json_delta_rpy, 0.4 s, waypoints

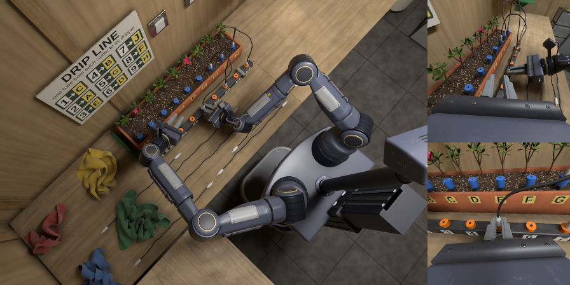R 598 110 62, 85 12 -50, 14 -99 0, 11. L 615 245 179, 26 -83 -50, -95 -30 0, 19. Base. Camera 275 393 1307, 14 -15 -98, -72 -69 0

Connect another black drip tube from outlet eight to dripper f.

{"right": {"position": {"x": -0.8, "y": -0.5, "z": 2.2}, "rotation": {"roll": -0.1, "pitch": -0.2, "yaw": -0.1}, "grip": 0.23}, "left": {"position": {"x": -0.2, "y": -0.1, "z": -0.1}}}
